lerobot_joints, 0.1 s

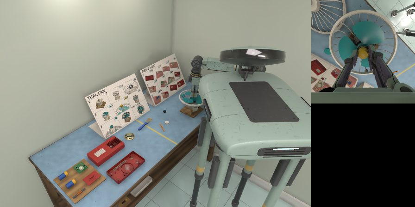R joints 47 113 -82 114 -66 87 162, 642 104 156, 0 0 -100, -100 7 0, 28. Torso joints 620. Base. Camera -704 413 1043, 81 -2 -58, -3 -100 0
{"j1.pos": 47.3, "j2.pos": 113.4, "j3.pos": -82.3, "j4.pos": 114.0, "j5.pos": -65.6, "j6.pos": 86.8, "j7.pos": 161.8, "grip.pos": 23, "t1.pos": 619.6, "forward.pos": 0.0, "left.pos": 0.0, "turn_left.pos": 0.0}

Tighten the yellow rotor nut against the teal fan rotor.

{"j1.pos": 47.3, "j2.pos": 113.5, "j3.pos": -82.4, "j4.pos": 114.0, "j5.pos": -65.5, "j6.pos": 86.8, "j7.pos": 161.8, "grip.pos": 16, "t1.pos": 619.5, "forward.pos": -0.1, "left.pos": 0.1, "turn_left.pos": 0.0}
